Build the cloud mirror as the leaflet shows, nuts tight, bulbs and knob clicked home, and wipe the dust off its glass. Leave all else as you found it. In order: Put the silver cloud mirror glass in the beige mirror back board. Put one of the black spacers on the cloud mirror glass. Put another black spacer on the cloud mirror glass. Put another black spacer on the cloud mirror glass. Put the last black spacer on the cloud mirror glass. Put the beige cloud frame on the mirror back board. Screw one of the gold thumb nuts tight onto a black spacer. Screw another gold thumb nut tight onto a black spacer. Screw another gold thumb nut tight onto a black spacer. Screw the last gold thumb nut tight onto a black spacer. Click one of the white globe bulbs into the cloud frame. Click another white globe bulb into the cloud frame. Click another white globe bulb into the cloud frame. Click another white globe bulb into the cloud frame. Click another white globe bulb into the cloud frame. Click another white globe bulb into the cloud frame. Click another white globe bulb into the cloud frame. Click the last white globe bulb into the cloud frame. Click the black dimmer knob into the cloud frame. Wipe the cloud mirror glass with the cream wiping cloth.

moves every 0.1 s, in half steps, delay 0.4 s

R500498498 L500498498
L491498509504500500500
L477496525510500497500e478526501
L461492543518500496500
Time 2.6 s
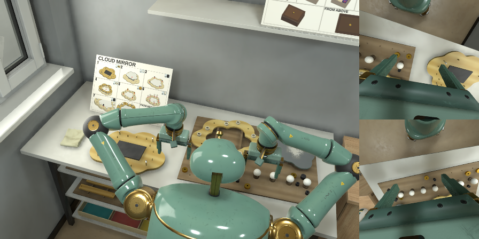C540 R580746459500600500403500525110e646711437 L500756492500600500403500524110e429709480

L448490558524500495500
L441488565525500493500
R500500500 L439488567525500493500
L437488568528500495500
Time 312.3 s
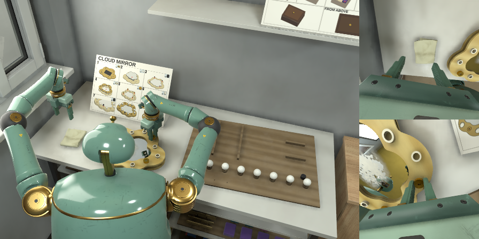C540 R475783546500600499568500573023e535730507 L371761557501600500591499460070e352711487

R502498500502604500500
R502498500500604500500
R502498500500604498500
R502498500500604498500e496522506
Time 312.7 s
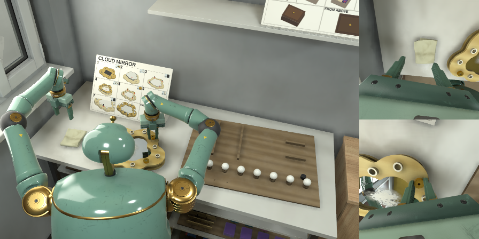C540 R475783546500600500600500503023e536733507 L371761557501600500591499460070e352711487

R502498500500604500500
R502498500500604500500
R502498500500604498500
R502498500500604498500
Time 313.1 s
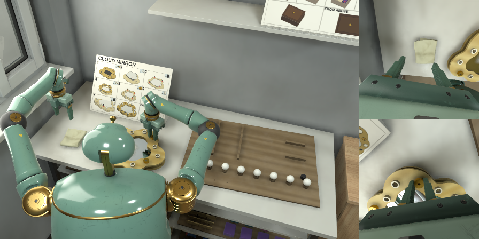C540 R475783546500600500573500431023e536737508 L371761557501600500592499460070e352711487

R502500500500604498500
R502500498500604500500
R502498498500604500500
R502498498500592498500
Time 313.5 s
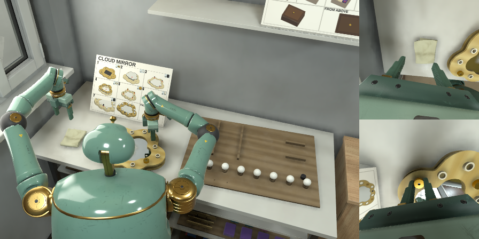C540 R475783546500600500502500400023e535742509 L371761557501600500591499460070e352711487

R500498498500570500500
R500498498500544500500
R500498498500520500500
hold
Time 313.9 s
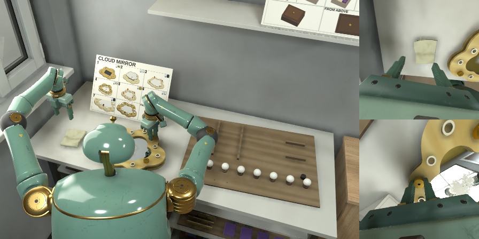C540 R475783546500600500431500428023e535746509 L371761557501600500591499460070e352711487

hold
hold
hold
R502498498500500500514
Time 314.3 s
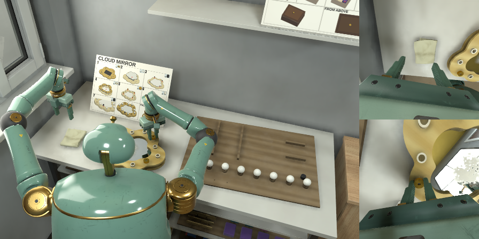C540 R475783546500600500413500450023e534748509 L371761557501600500591499460070e352711487

R500498498500500500510
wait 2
R500498498500488500500
R500498498500466500500
R500498500500440500500
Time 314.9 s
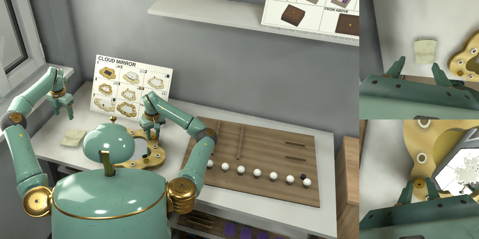C540 R475783546500600500413500450033e534748509 L371761557501600500591499460070e352711487

R500498500500416500500
R502500498500400500500
R502498498500396500500
R500498498500396500500
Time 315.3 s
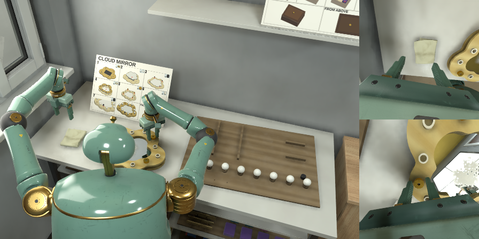C540 R475783546500600500424500435033e534747509 L371761557501600500591499460070e352711487

R500498500500398502500
R500498500500398502500
R500498498500396500500e502488498
R500498498502396500500
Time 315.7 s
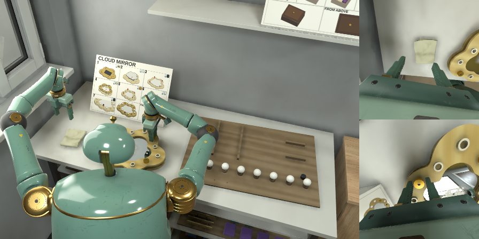C540 R475783546501600499478500402033e535743509 L371761557501600500591499460070e352711487

R500500498500398500500
R502498500500396500500
R500498500500396500500
R500498498500398500500
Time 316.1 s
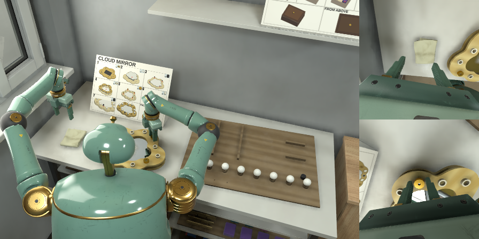C540 R475783546500600500554499416033e536739508 L371761557501600500591499460070e352711487

R500498498500396500500
R500498498500396502500
R500498498500396502500
R500498500500396500500
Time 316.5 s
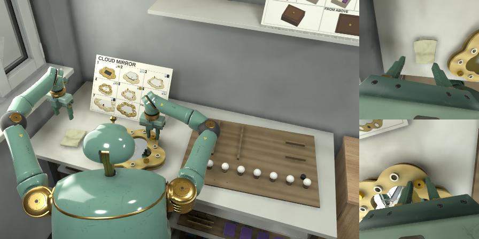C540 R475783546501600500598499479033e536735508 L371761557501600500591499460070e352711487

R500498498500396500500
R500498498500398500500
R502498500500398500500
R500498498500396500500
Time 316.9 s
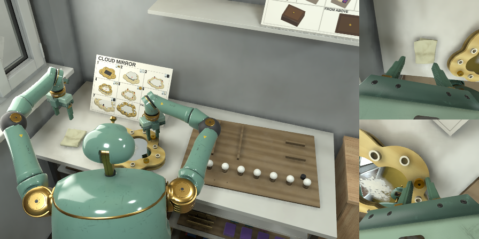C540 R475783546500600500583500555033e536732507 L371761557501600500591499460070e352711487

R500498498500396500500
R500498498500396500500
R500498500500396500500
R500498498498396500500
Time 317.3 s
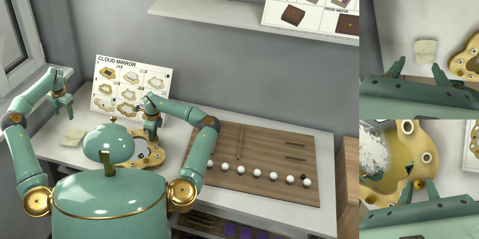C540 R475783546500600500520500598033e535729506 L371761557501600500591499460070e352711487

R502498498498396500500
R500498498500396500500
R500498498500396500500
R500500498500408500500
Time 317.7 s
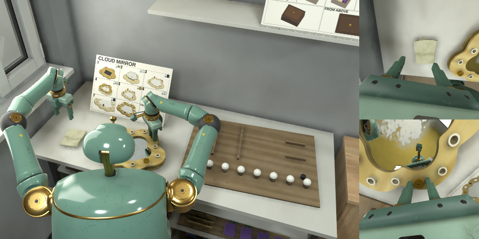C540 R475783546500600500444500583033e535726506 L371761557501600500591499460070e352711487

R500498500500430500500
R500498500500456500500
R500498498500482500500
R500498498500496500500
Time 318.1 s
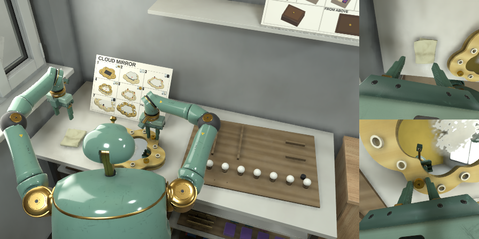C540 R475783545500600500402500518033e535724505 L371761557501600500591499460070e352711487

hold
R500498498500500500495
hold
hold
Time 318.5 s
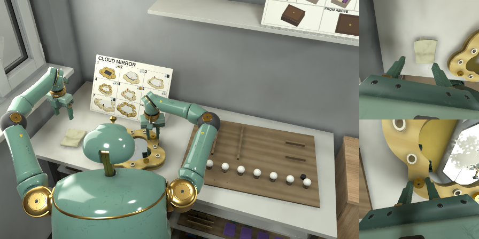C540 R475783546500600500402500482033e534723505 L371761557501600500591499460070e352711487

hold
R500500500500500500472
hold
R500500498
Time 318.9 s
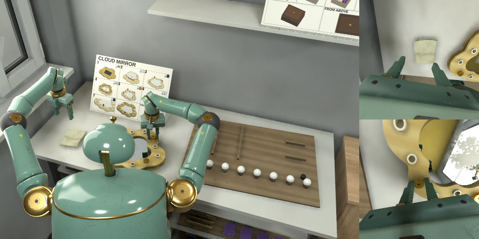C540 R475783545500600500402500482028e534723505 L371761557501600500591499460070e352711487

hold
hold
hold
R500500498500512500500
R500500498500534500500
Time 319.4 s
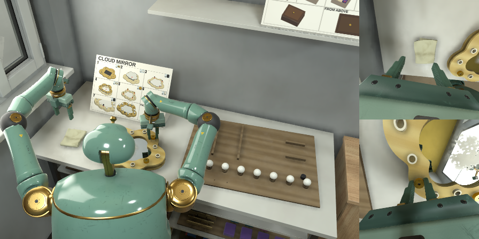C540 R475783545500600500402500482025e534723505 L371761557501600500591499460070e352711487

R500500498500560500500
R500500498500584500500
R500500500500598500500
R500500500500604500500
R500500500500604500500
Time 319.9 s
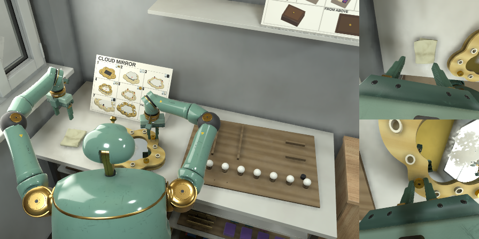C540 R475783545500600500400500494025e534723505 L371761557501600500591499460070e352711487

R500500500500604500500
R500500500502604500500
R500500500500602498500
R500500500500604500500
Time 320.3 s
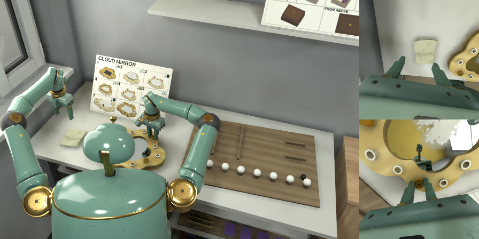C540 R475783545500600500420500560025e535725505 L371761557501600500591499460070e352711487

R500500500502604500500e504520504
R500500500502604500500
R500500498502604500500
R500500498502604500500
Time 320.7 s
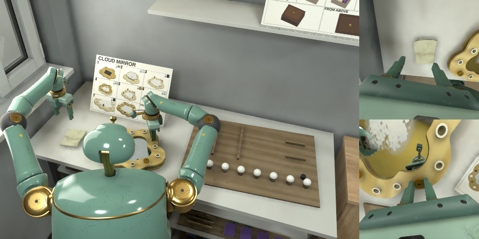C540 R475783546500600499486501599025e535727506 L371761557501600500591499460070e352711487

R500500498500604500500
R500500500500604500500
R500500500500602500500
R500500500500604500500
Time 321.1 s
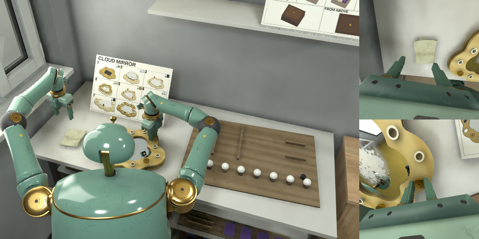C540 R475783546500600500561500579025e536731507 L371761557501600500592499460070e352711487

R500500500500604500500
R500500500500604498500
R500500498500604498500
R500500498500602500500
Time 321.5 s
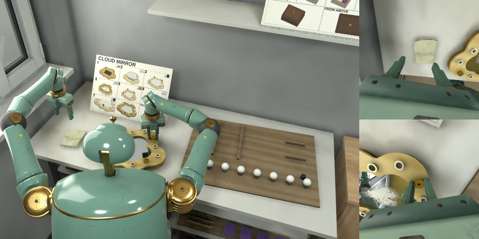C540 R475783546500600500599500513025e536734507 L371761557501600500591499460070e352711487

R500500498500602500500
R500500498500604500500
R500500498500604500500
R500500498500604500500
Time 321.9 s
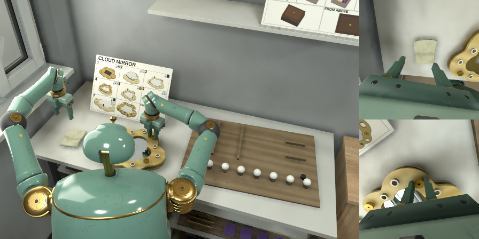C540 R475783546500600500579500438025e536737508 L371761557501600500591499460070e352711487

R500500498500604500500e494528504
R500500498500604500500
R500500500500602500500
R500500498500592500500
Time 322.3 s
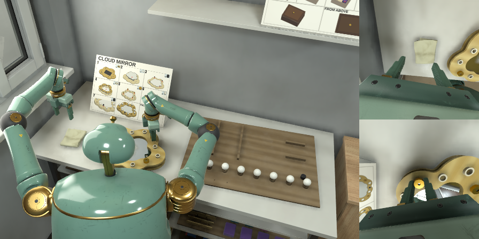C540 R475783546500600500512500401025e536741508 L371761557501600500591499460070e352711487

R500500498500572500500
R500500498500544500500
R500500498500518500500
hold
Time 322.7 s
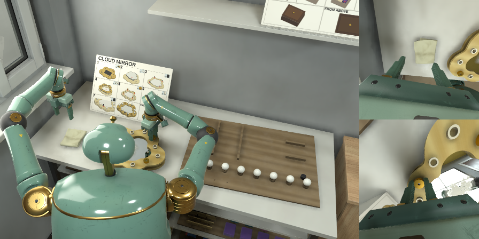C540 R475783546500600500437500422025e535746509 L371761557501600500591499460070e352711487

hold
hold
hold
R500500498500500500515
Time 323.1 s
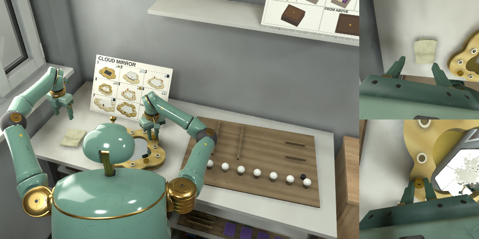C540 R475783545500600500414500450025e534748509 L371761557501600500591499460070e352711487

R500500498500500500508
hold
R500498500
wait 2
R500498498502488500500
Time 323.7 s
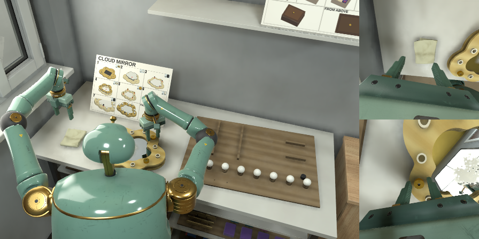C540 R475783545500600499414500450033e534748509 L371761557501600500591499460070e352711487

R500498498502468500500
R500498498500442500500
R500498498500416500500
R500498500500400500500
R502498500500396500500
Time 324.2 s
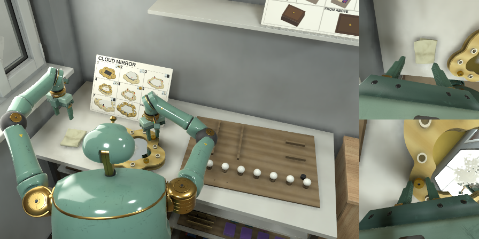C540 R475783546500600500416500446033e534748509 L371761557501600500591499460070e352711487

R502498498500396500500
R500498498500396500500
R500498500500396500500
R500498500500398500500
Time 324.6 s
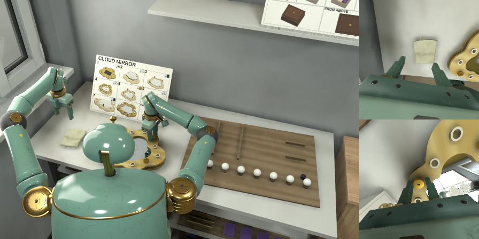C540 R475783546500600500459500409033e535744509 L371761557501600500591499460070e352711487

R500498498500398500500
R500498498500396500500
R500498498500396500500
R500498498500396500500
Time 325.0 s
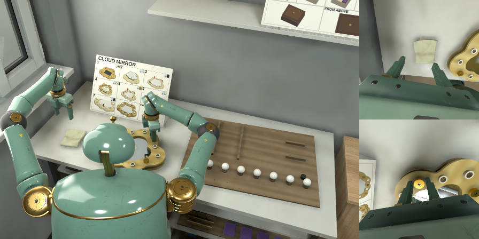C540 R475783546500600500537500407033e536740508 L371761557501600500591499460070e352711487

R500498498500396502500
R500498498500396502500
R502498498500398500500
R500498500500396500500
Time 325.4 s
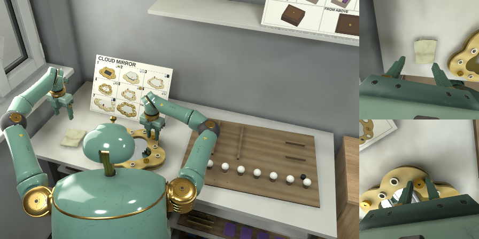C540 R475783546501600500592499460033e536735508 L371761557501600500591499460070e352711487

R500498500500396500500
R500498500500396500500
R500498498500396500500
R500498498500398500500
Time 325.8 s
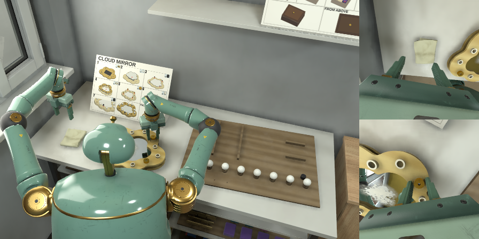C540 R475783546500600500593500537033e536732507 L371761557501600500591499460070e352711487

R502498500500396500500
R500498498498396500500
R500498498500396500500
R500498500500398502500
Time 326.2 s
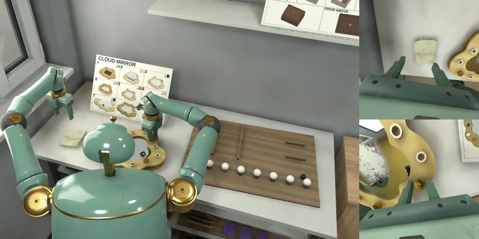C540 R475783546500600500538500592033e535729506 L371761557501600500591499460070e352711487

R502500498500398500500
R500498498500396500500
R500498498500396500500
R500498500500396500500
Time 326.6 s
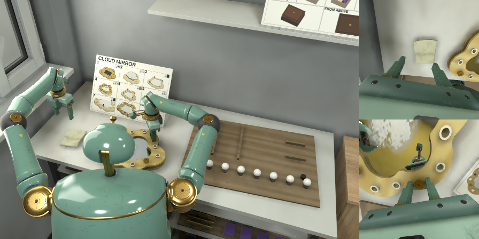C540 R475783546501600500461500592033e535726506 L371761557501600500591499460070e352711487

R500498500500408500500
R500498498500430500500
R500498498500456500500
R500498498500482500500
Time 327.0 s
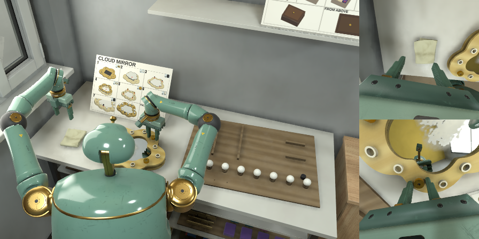C540 R475783545500600500407500537033e535724505 L371761557501600500591499460070e352711487

hold
R500498498500500498500
R500498498500500498495
R500498500500500500500
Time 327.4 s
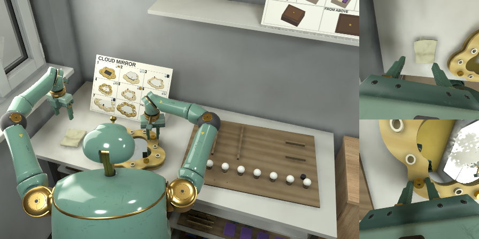C540 R475783546500600500401500484033e535723505 L371761557501600500591499460070e352711487

hold
hold
R500500498500500500472
hold
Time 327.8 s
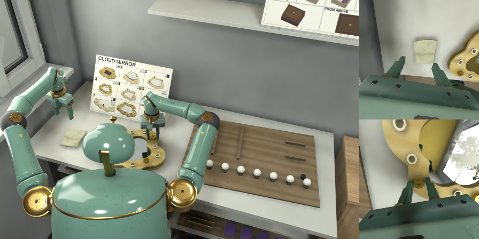C540 R475783545501600500402501482028e534723505 L371761557501600500591499460070e352711487

hold
hold
R500500498500504500500
R500500498500522500500
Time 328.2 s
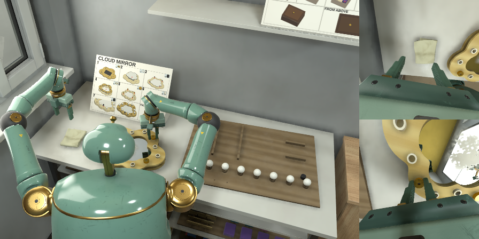C540 R475783546500600500402500482024e534723505 L371761557501600500591499460070e352711487

R500500498500546500500
R500500498500572500500
R500500498500592500500
R500500496500602500500
R500500498500604500500
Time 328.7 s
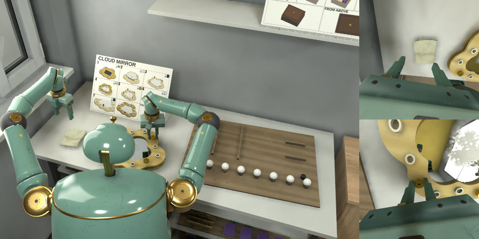C540 R475783546500600500400500494023e534723505 L371761557501600500591499460070e352711487

R500500498500604500500e504518504
R500500498500604500500
R500500498500604500500
R498500498500604500500
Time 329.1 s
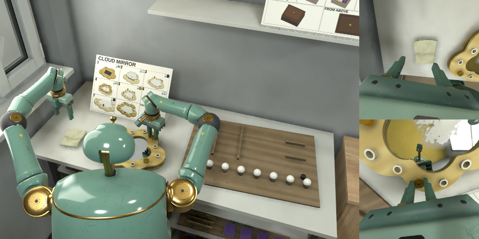C540 R475783546500600500420500560023e535724505 L371761557501600500591499460070e352711487

R498500498500604500500
R498500498500604500500
R500500498500604498500
R500500500500604498500
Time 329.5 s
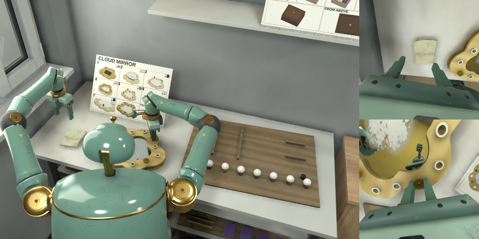C540 R475783546500600500486500599023e535727506 L371761557501600500592499460070e352711487

R498500500502604500500
R498500500502604500500
R500500500502604500500
R500500500502604500500
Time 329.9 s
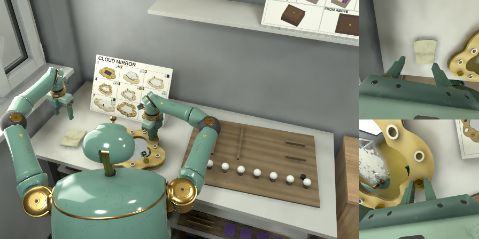C540 R475783546500600499561500580023e536730506 L371761557501600500591499460070e352711487

R500500500500604500500
R500500500500604500500
R500500500500604500500
R500500500500604498500
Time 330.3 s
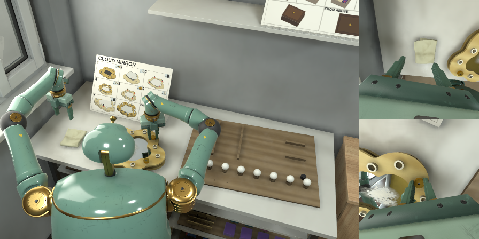C540 R475783546500600500599500512023e536733507 L371761557501600500592499460070e352711487

R500500500500604498500
R500500500500604500500
R500500500500604500500e498526504
R502500500500604500500
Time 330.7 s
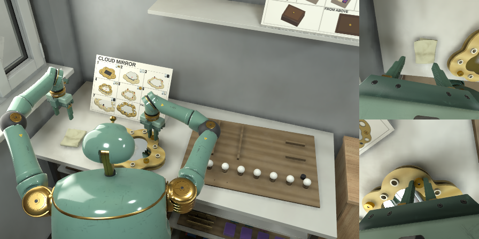C540 R475783546500600500579500438023e536736507 L371761557501600500592499460070e352711487

R500500500500604500500
R500500500500604500500
R500500498500604500500
R502500498500600500500
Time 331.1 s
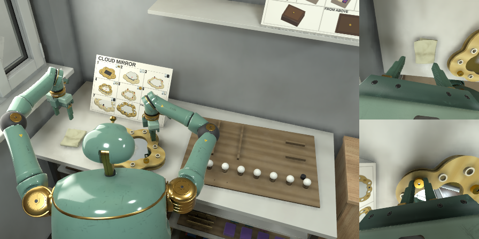C540 R475783546500600500511500401023e536740508 L371761557501600500592499460070e352711487

R502500498500582500500
R500500498500558500500
R500500498500532500500
hold
